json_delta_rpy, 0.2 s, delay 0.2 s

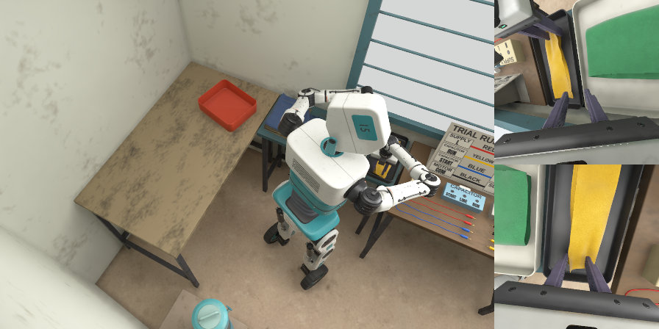R 446 -64 820, 2 -3 -100, 43 -90 4, 42. L 568 106 913, 17 -37 -91, -39 83 -41, 40. Base. Camera -673 -509 2596, 28 44 -85, 80 -59 -4

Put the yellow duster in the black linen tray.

{"right": {"position": {"x": 0.0, "y": 1.9, "z": -0.2}, "rotation": {"roll": 0.2, "pitch": 0.2, "yaw": 0.0}, "grip": 0.35}}
